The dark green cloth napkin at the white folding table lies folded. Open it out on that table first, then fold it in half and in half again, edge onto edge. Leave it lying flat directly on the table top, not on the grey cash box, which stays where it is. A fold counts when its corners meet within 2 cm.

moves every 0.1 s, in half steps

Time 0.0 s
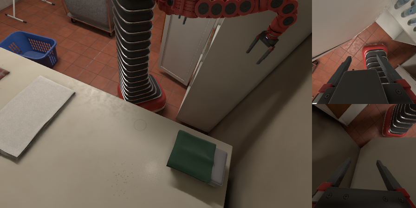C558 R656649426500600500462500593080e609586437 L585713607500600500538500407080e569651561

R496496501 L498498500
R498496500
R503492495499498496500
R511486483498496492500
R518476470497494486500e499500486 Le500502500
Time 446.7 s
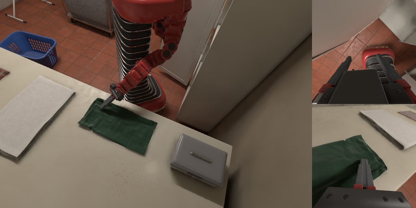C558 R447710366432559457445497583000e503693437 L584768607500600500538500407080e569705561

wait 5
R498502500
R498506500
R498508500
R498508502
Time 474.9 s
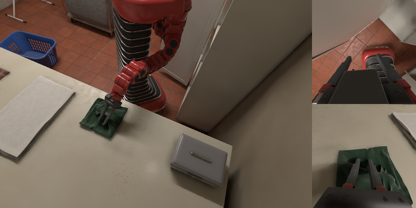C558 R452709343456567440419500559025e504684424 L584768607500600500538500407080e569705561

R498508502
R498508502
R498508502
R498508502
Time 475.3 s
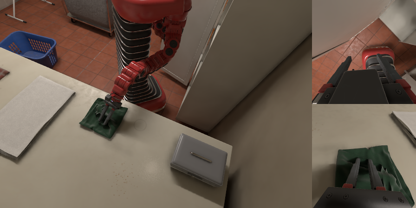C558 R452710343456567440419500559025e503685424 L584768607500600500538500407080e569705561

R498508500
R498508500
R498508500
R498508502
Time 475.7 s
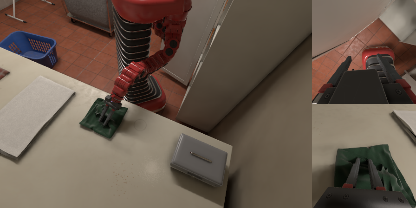C558 R452712343456567440419500559025e504685424 L584768607500600500538500407080e569705561

R498510502
R498498500
hold
R498498500
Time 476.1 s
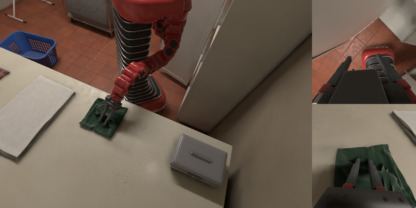C558 R452712343456567440419500559025e503686424 L584768607500600500538500407080e569705561

hold
hold
hold
R498498500500500500494
hold
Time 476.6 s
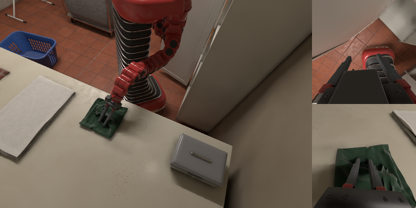C558 R452712343456567440419500559024e503685424 L584768607500600500538500407080e569705561

hold
R500500502500500500494
hold
R500500502500500500496
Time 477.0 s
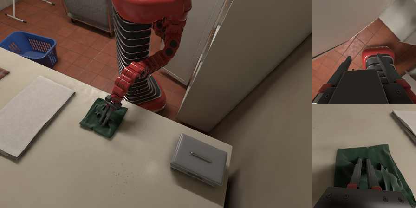C558 R452712343456567440419500559010e504685424 L584768607500600500538500407080e569705561

hold
R498500500500500500497
hold
R498500500500500500497
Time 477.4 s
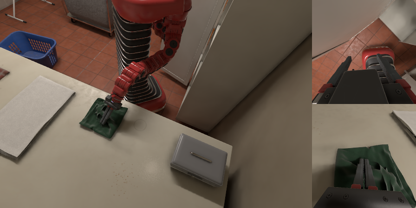C558 R452711343456567440419500559002e504686424 L584768607500600500538500407080e569705561

hold
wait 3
R494482501498502500504
R490466500496506501500
R484452499495514503500
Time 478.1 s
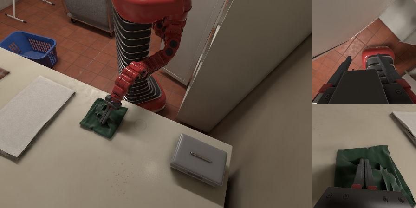C558 R452710343455566440420500560002e504685424 L584768607500600500538500407080e569705561

R476446501493520504500
R470446502491526506500
R464448503491530508500
R472462504493524508500
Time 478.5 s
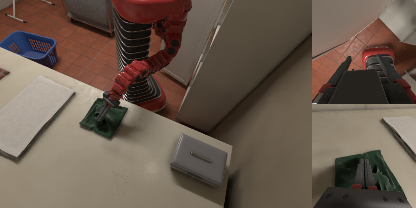C558 R448702343447563443427501568002e507680421 L584768607500600500538500407080e569705561

R482478504
hold
hold
hold
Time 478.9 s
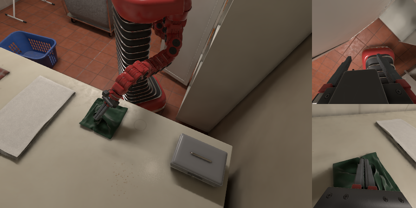C558 R446700343442561446432500573002e509678419 L584768607500600500538500407080e569705561

hold
hold
hold
R500498502
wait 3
R478496503496516503500
R458494505495532505500
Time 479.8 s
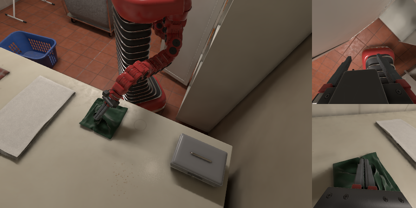C558 R445700343441560446433500574002e510678419 L584768607500600500538500407080e569705561

R444496508493546508500
R440502508494552509500
R443514510494552511500
R446516507496550511500
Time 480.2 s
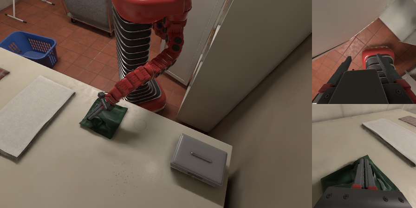C558 R436701345427557461453500588002e515672410 L585768607500600500538500407080e569705561

R460510504496536509500
hold
hold
hold
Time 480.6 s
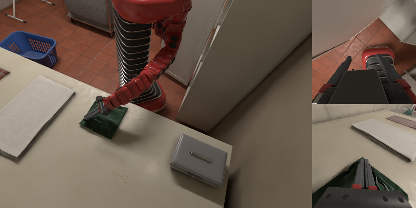C558 R432703345420553472467500594002e515670404 L584768607500600500538500408080e569705561

R500496502
hold
R498498502
hold
R496500501500502500500
R487512505500508500500
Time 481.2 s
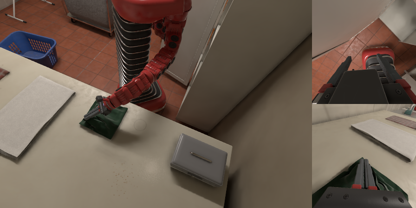C558 R431703345420553472468500595002e515670404 L584768607500600500538500407080e569705561

R477524509500514500500
R470536512500518500500
R471538510500516500500
R479530508
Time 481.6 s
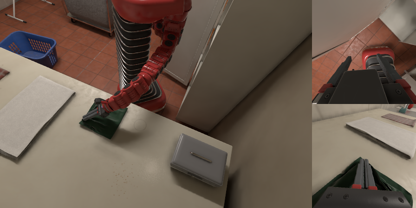C558 R428708346418553479476500597002e511670402 L584768607500600500538500407080e569705561

R489514504500504500500
hold
hold
hold
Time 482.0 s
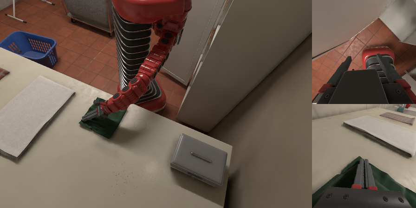C558 R427710347417553481477500597002e509668402 L584768607500600500538500408080e569705561

hold
hold
R498498502500500500524
hold
hold
